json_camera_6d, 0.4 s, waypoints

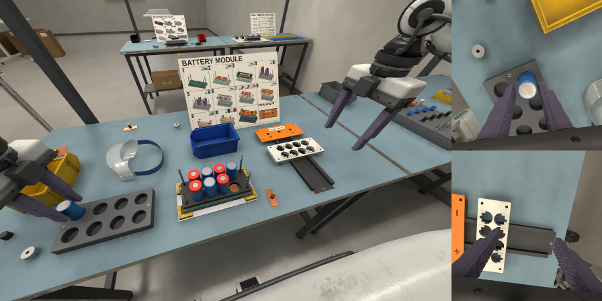R 339 -47 435, 0 70 71, 28 68 -68, 92. L -386 139 367, 0 70 71, -2 -71 70, 39. Base. Camera 426, 0 -70 -71
{"right": {"position": [0.339, -0.047, 0.435], "rotation": [0.961, -0.197, 0.194, 0.277, 0.683, -0.676], "gripper": 0.092}, "left": {"position": [-0.386, 0.139, 0.367], "rotation": [-1.000, 0.013, -0.013, -0.018, -0.712, 0.702], "gripper": 0.039}, "base": [0.000, 0.000, 0.000]}

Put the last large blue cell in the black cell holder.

{"right": {"position": [0.339, -0.047, 0.435], "rotation": [0.961, -0.197, 0.194, 0.277, 0.683, -0.676], "gripper": 0.092}, "left": {"position": [-0.386, 0.130, 0.360], "rotation": [-1.000, 0.012, -0.012, -0.017, -0.713, 0.701], "gripper": 0.021}, "base": [0.000, 0.000, 0.000]}
